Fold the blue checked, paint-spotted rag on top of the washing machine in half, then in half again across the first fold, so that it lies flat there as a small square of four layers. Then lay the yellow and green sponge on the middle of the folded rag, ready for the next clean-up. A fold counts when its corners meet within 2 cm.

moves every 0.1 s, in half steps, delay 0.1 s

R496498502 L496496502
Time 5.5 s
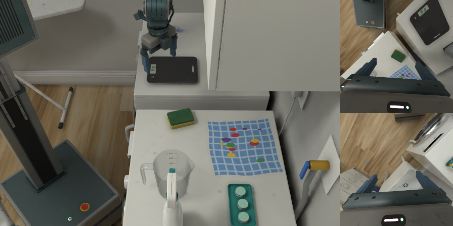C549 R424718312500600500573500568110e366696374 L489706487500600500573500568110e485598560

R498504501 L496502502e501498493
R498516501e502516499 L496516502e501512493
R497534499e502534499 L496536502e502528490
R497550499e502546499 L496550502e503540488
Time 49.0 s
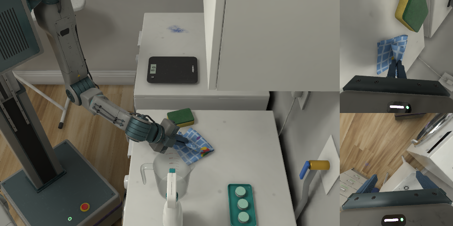C549 R424732312500600500573500568110e366710374 L510762443571566522552429547004e410745495

L502498504
hold
hold
hold
L508484509499500507500
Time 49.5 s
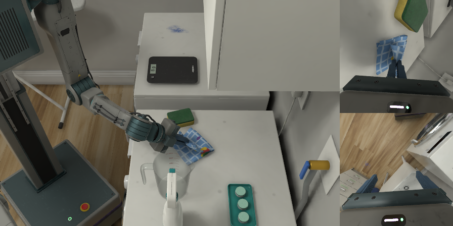C549 R424732312500600500573500568110e366710374 L511762443571566522552429547004e411745496

L520472517495500513500
L532464523493500518500
L536466528494500522500
L539468529495498524500
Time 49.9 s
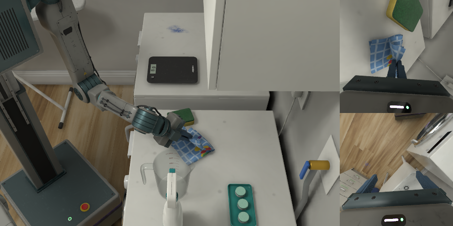C549 R424732312500600500573500568110e366710374 L514758446566572520557434549004e418745498

L539470531496498526500
L536472528497498523500
L531476526496498521500
L520484516497500514500
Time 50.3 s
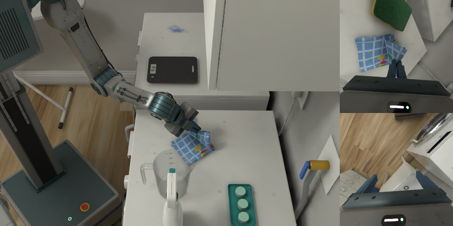C549 R424732312500600500573500568110e366710374 L522753451554582519566444551004e433741503

L508490508499500507500
hold
hold
hold
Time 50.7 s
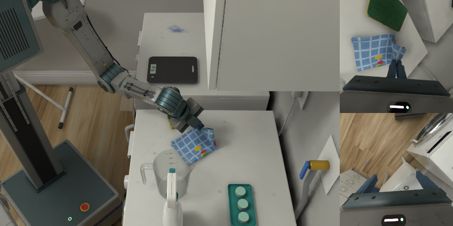C549 R424732312500600500573500568110e366710374 L523752452550584519568448552004e440739505

L498498501
hold
L498500501
hold
hold
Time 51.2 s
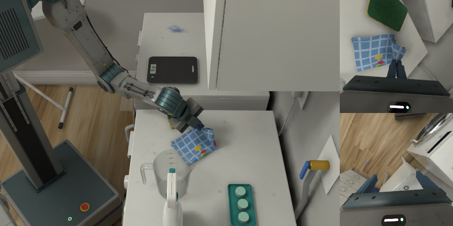C549 R424732312500600500573500568110e366710374 L523752452550584519568448552004e440739505

hold
hold
L486506493501500491500
L475516487504500483500
L465526480505502476500
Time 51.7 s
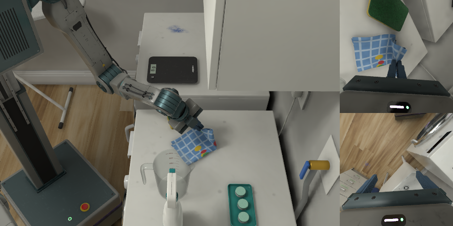C549 R424732312500600500573500568110e366710374 L522753452552583519567446552004e438740505

L463526479504502474500
L463530479505502476500
L465532480506502478500
L470532480505500481500
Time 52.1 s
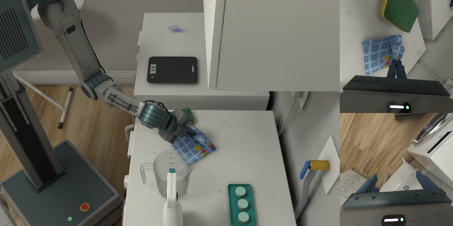C549 R424732312500600500573500568110e366710374 L516759448564574521559435549004e424744501

L473530483504500483500
L483518490502500488500
hold
hold
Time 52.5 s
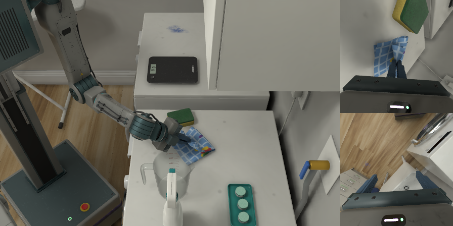C549 R424732312500600500573500568110e366710374 L512764445571567522552429548004e413745498

hold
hold
hold
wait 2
L501496502
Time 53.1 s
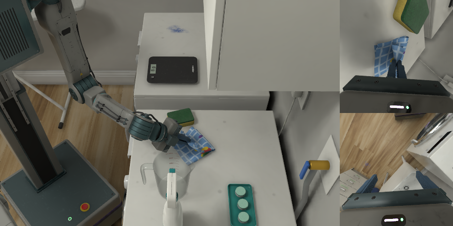C549 R424732312500600500573500568110e366710374 L512764445571567522552429548004e413745498

hold
hold
hold
L490510496
L483522490500500500518
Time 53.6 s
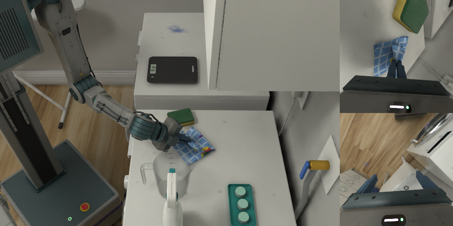C549 R424732312500600500573500568110e366710374 L513764445571567522552429548004e413745498

L483522490
hold
hold
hold
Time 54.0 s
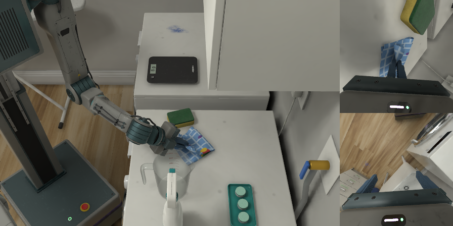C549 R424732312500600500573500568110e366710374 L510767443571567522552429548008e410746497

L499498503
L496498502499502503500
L483500492488504518500
L468500481474506537500
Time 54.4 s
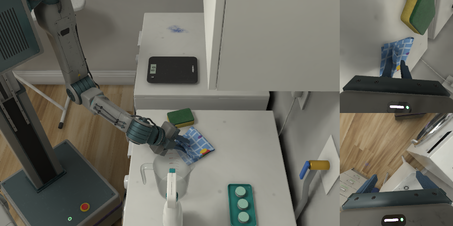C549 R424732312500600500573500568110e366710374 L510767443570568521553430548022e410746497

L458494472464508552500
L455484471462508558500
L465452484466506547500
L479424502473498533500
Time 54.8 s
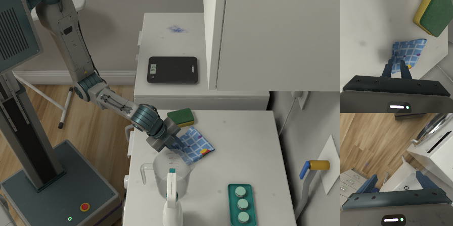C549 R424732312500600500573500568110e366710374 L503766439547588503572459556022e417745500

L491428530473474518500
L499448555469450509500
L504472575467434503500
L506482585466428502511
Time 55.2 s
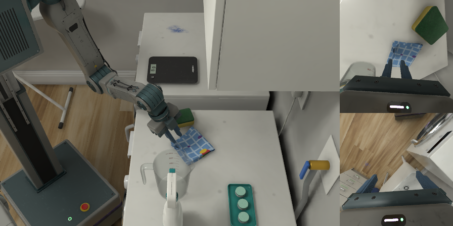C549 R424732312500600500573500568110e366710374 L502756444538592494563479574022e428743509

L507488588471428508500
L506490586477428517533
L507490584487430530500
L504490581491432541539
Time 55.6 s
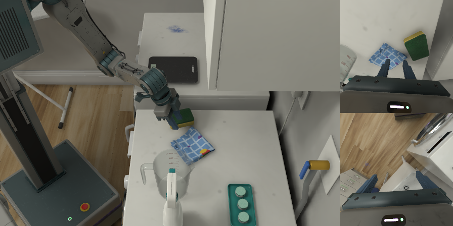C549 R424732313500600500573500568110e366710374 L503754460535594495526496597047e436740529

L505488578495434545500
L504488575495438545509
L503488562496448536500
L500490546497462528500
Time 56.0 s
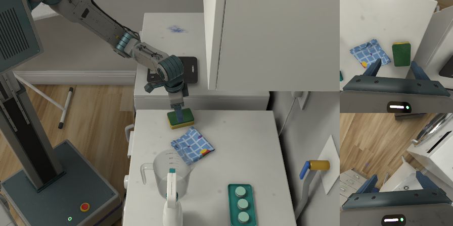C549 R424732312500600500573500568110e366710374 L505753473510600500487501599084e451729543

L498492525498478516500
hold
hold
hold
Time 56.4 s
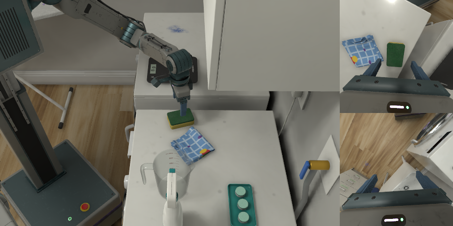C549 R424732313500600500573500568110e366710374 L505752477500600500474500596084e457722550

hold
hold
hold
hold
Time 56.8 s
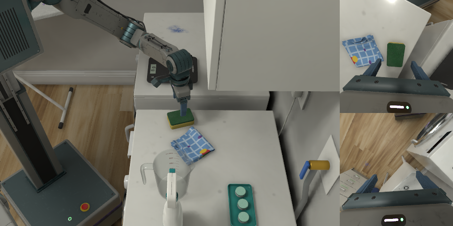C549 R424732312500600500573500568110e366710374 L505752477500600500474500596084e457722550

L496498500
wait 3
L502500484500518500483
L507504465498538501460
L512510443496558502460
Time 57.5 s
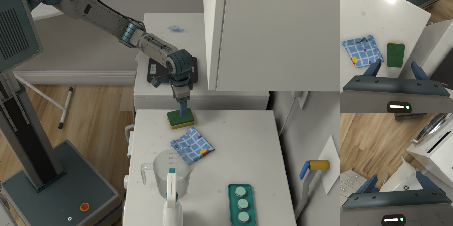C549 R424732313500600500573500568110e366710374 L505752477500600500476500597084e457722549

L517514428496572502460
L518516420496580500460
L518518420496584500460
L516522426496584500463
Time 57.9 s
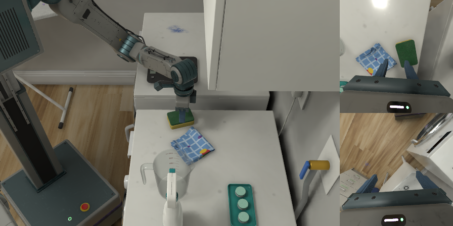C549 R424732312500600500573500568110e366710374 L508755465498600498516502599044e456729534

L516526430496584500500
L516532435496582500500
L514538440497578499500
L509542455497560499500
